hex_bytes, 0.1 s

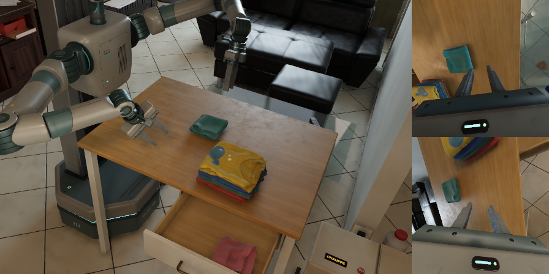R -112 866 1086, 41 81 41, -62 58 -52, 50. L 160 824 1410, -10 98 -19, 46 22 86, 39. Base. Camera 1728, 5 62 78, 100 -7 0

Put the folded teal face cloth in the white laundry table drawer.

7E274D82C78D8157E79BF80E8917D182C80B83EB11800800800
